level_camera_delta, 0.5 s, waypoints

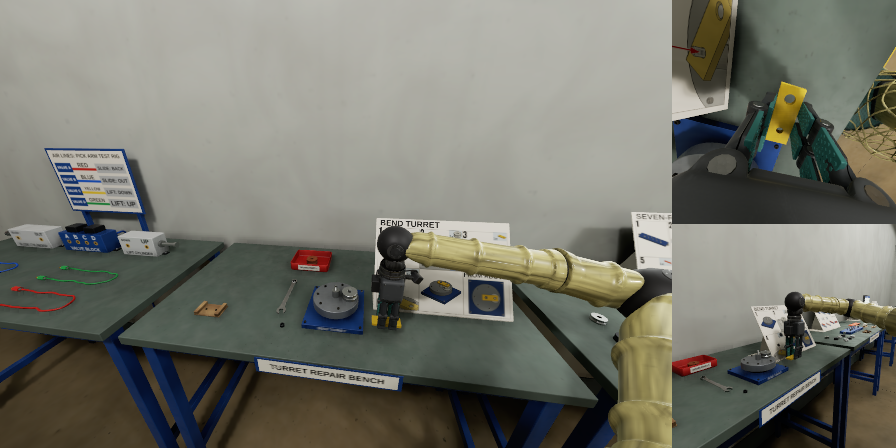R 141 475 483, -1 100 1, -13 1 -99, 30. Base. Camera 533, 0 37 93, 100 0 0

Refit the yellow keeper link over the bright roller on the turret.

R434417550500501499470 B500500500
